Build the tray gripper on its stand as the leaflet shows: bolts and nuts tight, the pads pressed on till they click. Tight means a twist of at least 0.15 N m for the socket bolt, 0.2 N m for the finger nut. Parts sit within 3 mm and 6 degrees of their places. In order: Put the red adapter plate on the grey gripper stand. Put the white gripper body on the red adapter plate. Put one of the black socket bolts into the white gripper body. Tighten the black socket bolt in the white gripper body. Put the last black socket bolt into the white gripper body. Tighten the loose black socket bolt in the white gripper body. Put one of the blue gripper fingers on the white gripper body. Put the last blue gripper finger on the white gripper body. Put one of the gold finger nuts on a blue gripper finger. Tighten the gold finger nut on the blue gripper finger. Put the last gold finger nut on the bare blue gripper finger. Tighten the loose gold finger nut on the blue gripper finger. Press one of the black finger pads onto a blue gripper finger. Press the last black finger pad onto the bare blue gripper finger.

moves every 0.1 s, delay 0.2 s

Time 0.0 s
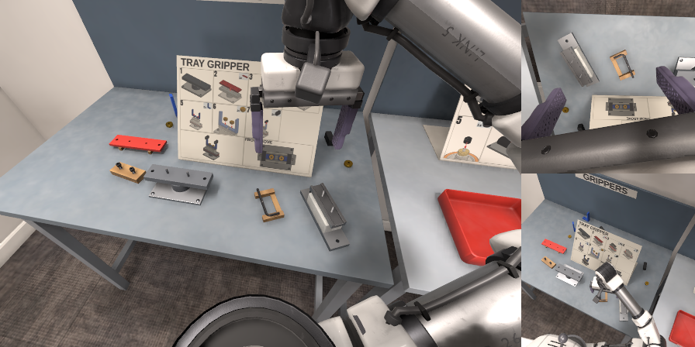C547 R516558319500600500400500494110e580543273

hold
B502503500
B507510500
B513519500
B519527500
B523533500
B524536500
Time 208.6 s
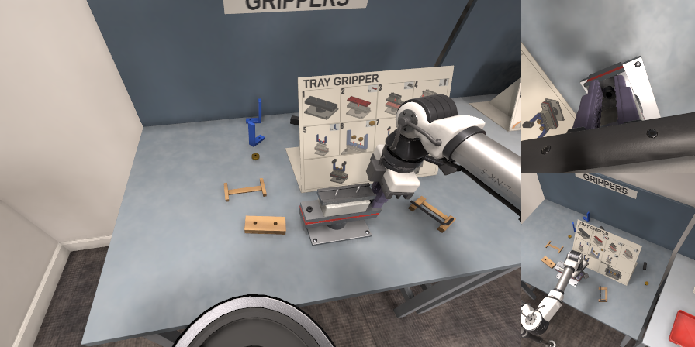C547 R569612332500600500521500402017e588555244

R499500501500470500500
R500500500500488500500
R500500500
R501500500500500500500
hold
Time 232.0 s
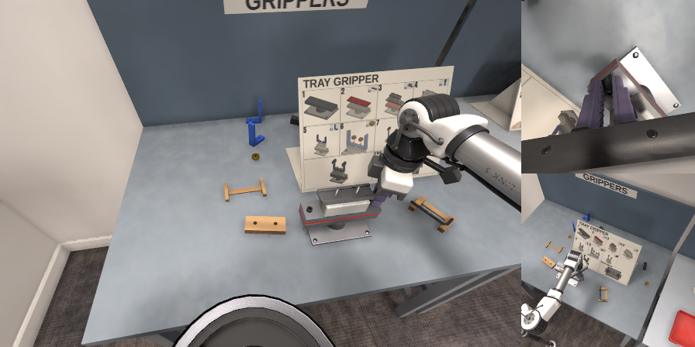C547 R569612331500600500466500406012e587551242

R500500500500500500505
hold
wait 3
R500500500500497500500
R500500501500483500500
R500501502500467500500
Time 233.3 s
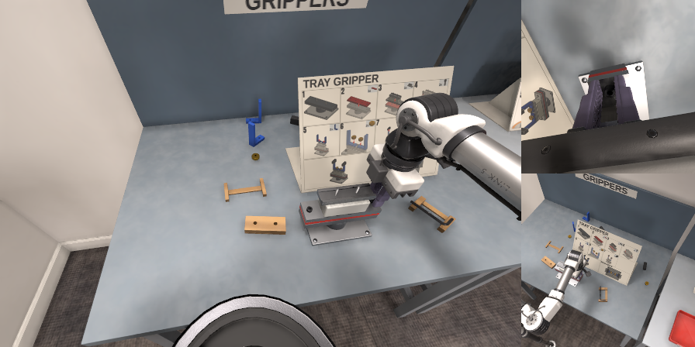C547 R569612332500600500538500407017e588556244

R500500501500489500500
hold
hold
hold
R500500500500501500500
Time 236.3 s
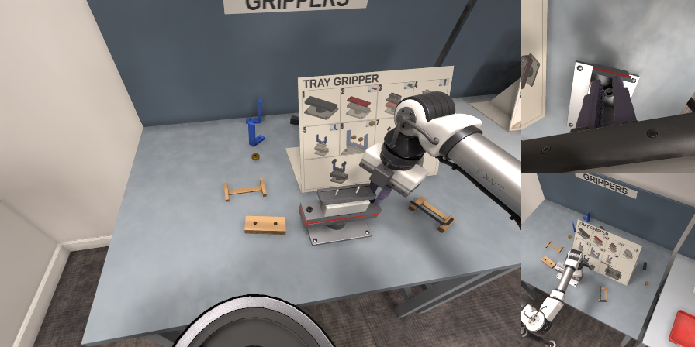C547 R568612333500600500560500420012e589558245

R501500499500525500500
R501501499500532500500
R501501499500533500500
R501501499500533500500
R500500499500533500500
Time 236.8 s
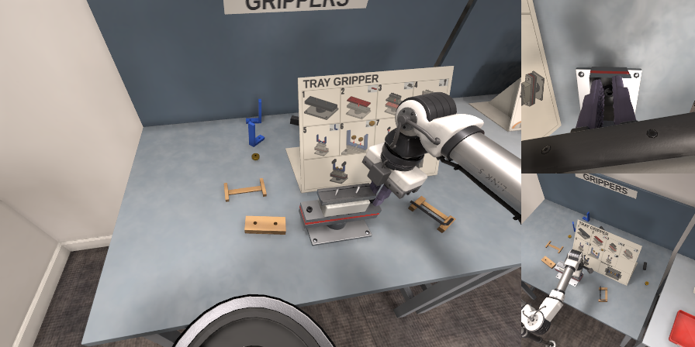C547 R569612332500600500528500404012e588555244

R500500499500533500500e499495497
R500500499500532500514
R500500499500521500505
R501500500500508500500
hold
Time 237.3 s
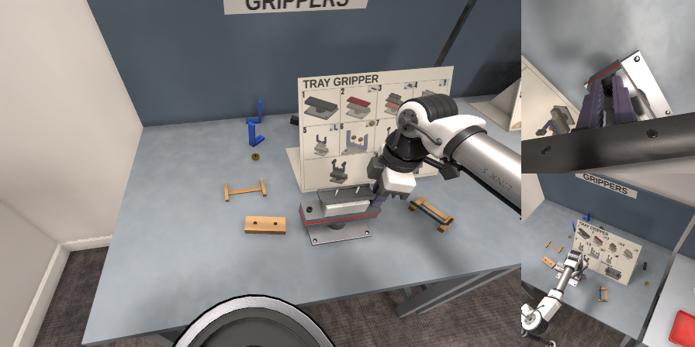C547 R569612331500600500470500405012e587552243

R500500500
hold
R500500500500498500500
R500500501500484500500
R500500502500467500500
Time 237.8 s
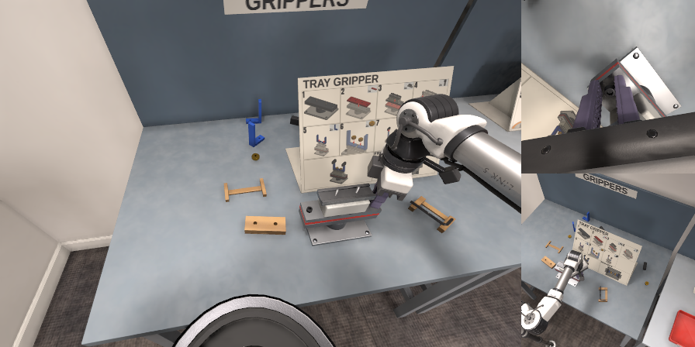C547 R569612331500600500468500405017e587552243

R500500502500458500500
R500500502500456500500
R499500502500456500500
R499500502500458500483
R499500501500472500500
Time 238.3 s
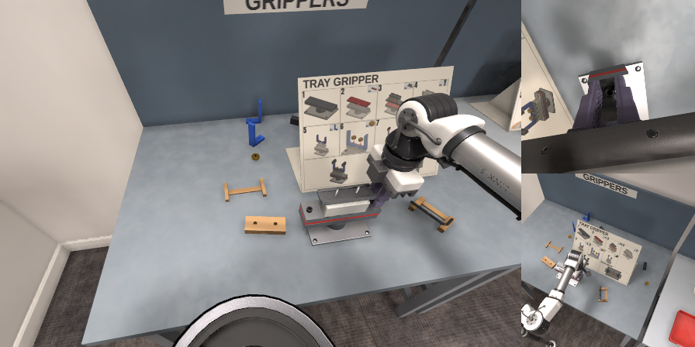C547 R569612332500600500530500405017e588556244

R499500500500489500500
hold
R500500500500500500500
hold
R500500500500502500500
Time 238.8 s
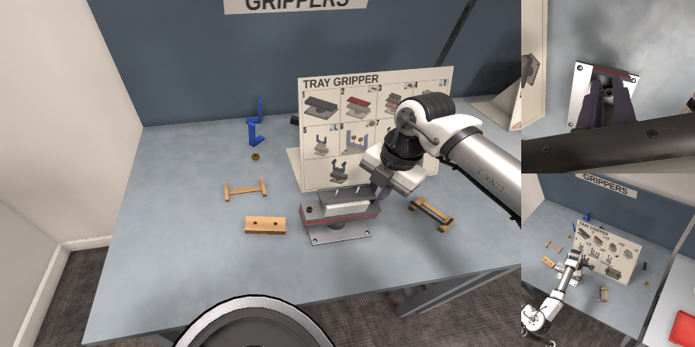C547 R568612333500600500560500420012e589558245

R501500499500512500500
R501500499500525500500
R501500498500532500500e499497497
R501500498500533500500
R501500498500533500500
R501500498500533500500
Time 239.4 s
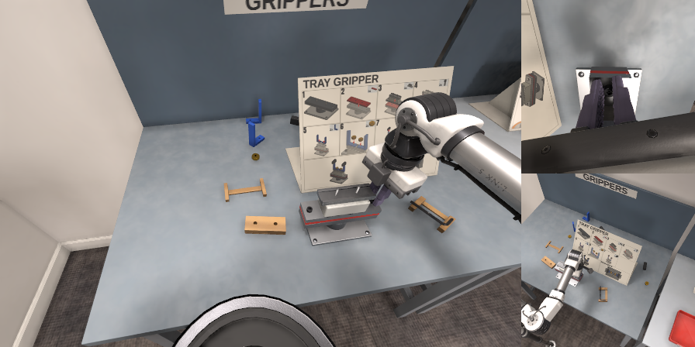C547 R569611332500600500521500402012e588555244

R500500499500533500500
R500500499500531500500
R500500499500520500500
R501500500500508500500
hold
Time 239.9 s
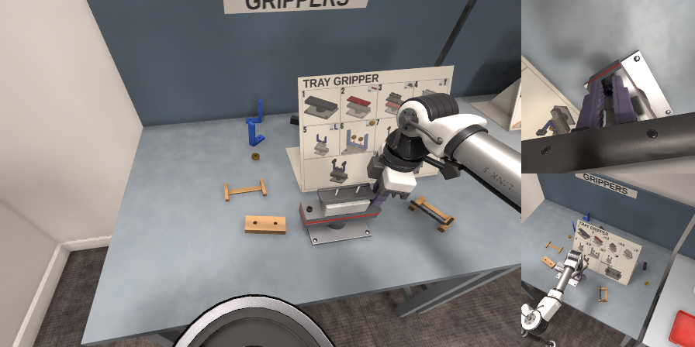C547 R569612331500600500468500405012e587551243

hold
R500500500
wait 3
R500500500500500500514
R500500500500500500505
hold
hold
R500500500500494500500
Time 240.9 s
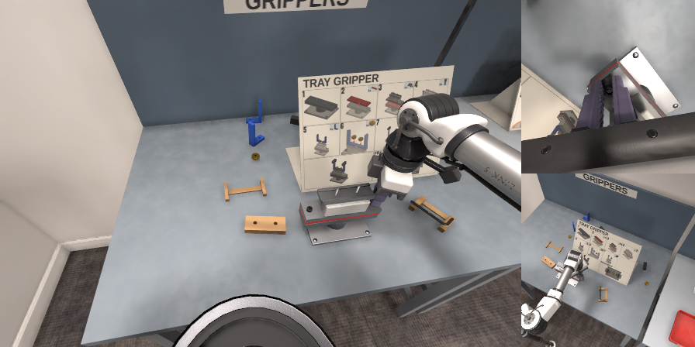C547 R569612331500600500467500406016e587551243

R500500501500478500500
R500501502500464500500
R500501502500457500500
R500501502500456500500
R500500502500456500500
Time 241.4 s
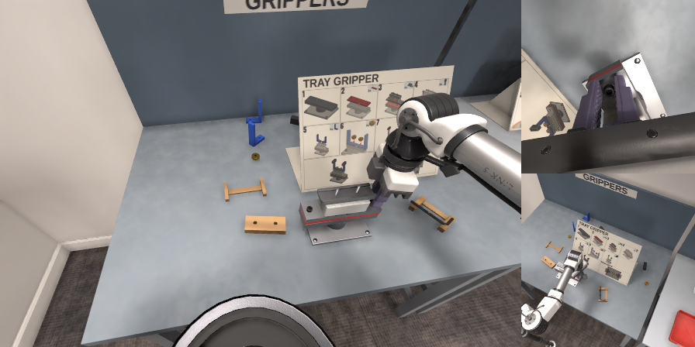C547 R569612332500600500512500401017e588554243

R500500502500461500483
R500500501501477500500
hold
hold
hold
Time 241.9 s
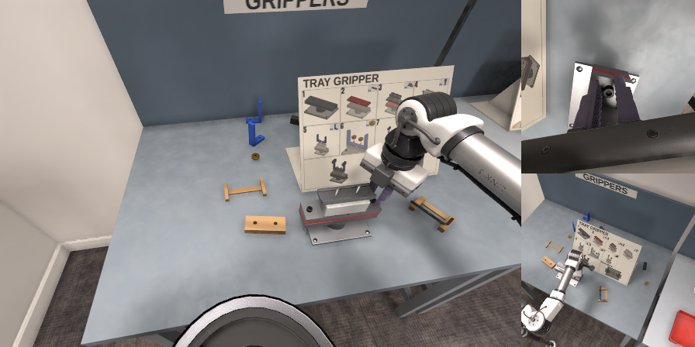C547 R569612333500600500560500420016e589558244

hold
R500500499499504500500
R501500498499516500500
R501500498499528500500
R501500498499533500500e499495498
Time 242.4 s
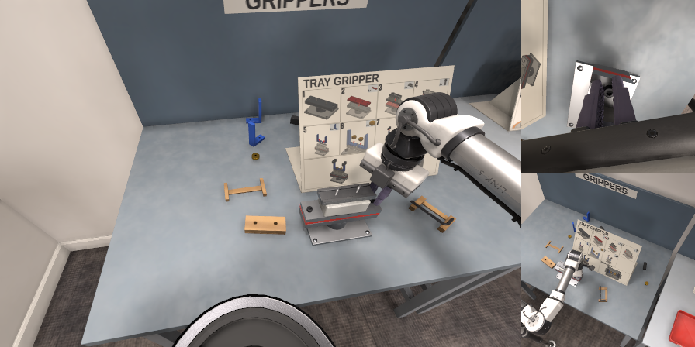C547 R569612333500600500556501417012e588557244

R501500498499534500500
R501500498500533500500
R500500498500533500500
R500500498499533500500
R500500498499529500514
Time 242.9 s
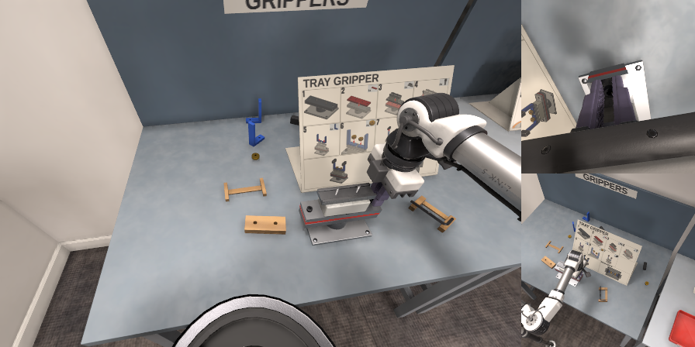C547 R569612332499600500494500400012e588553243

R500500499500517500505
hold
hold
hold
hold
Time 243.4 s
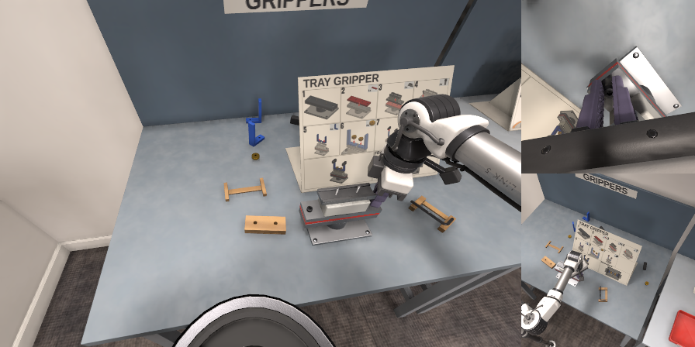C547 R569612331499600500467500406017e587551242

R500500500500494500500
R500500501500478499500
R500500502500463499500
R500500503500457500500
R501500502500456500500e504516503
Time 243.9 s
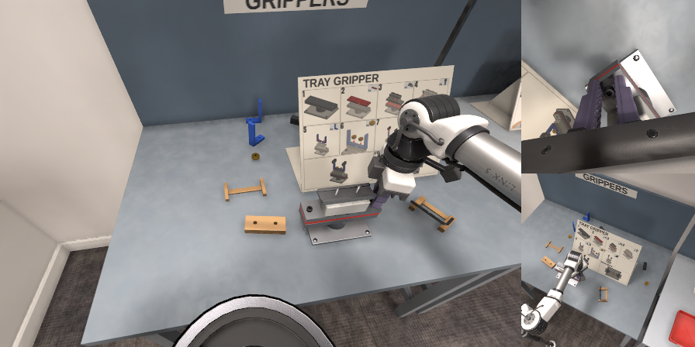C547 R569612332500600500496500400017e587553243

R500500502500456500500
R499500502500462500483
R499500501500478500500
R500500500500492500500
hold
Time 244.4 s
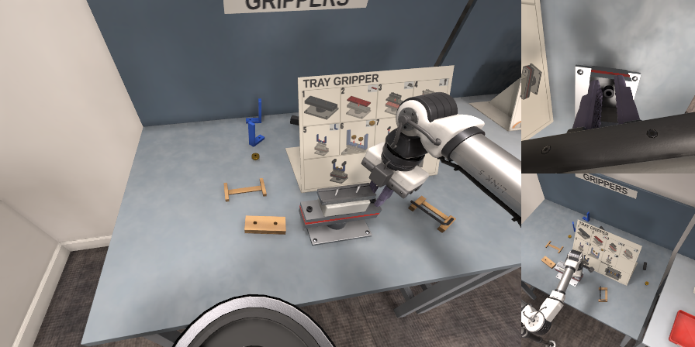C547 R569612333500600500559500419017e589558244

hold
hold
R501500499500505500500
R501500498500517500500
R501500498499528500500
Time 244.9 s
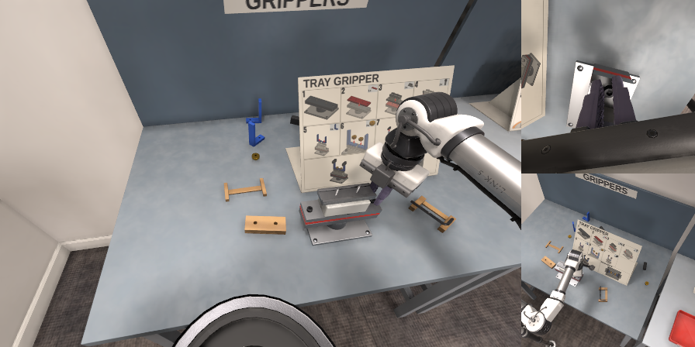C547 R569612333500600500558501419012e589558244

R501500498499533500500
R501500498499533500500
R501500497500533500500
R500500497500533500500
R500500498499533500500
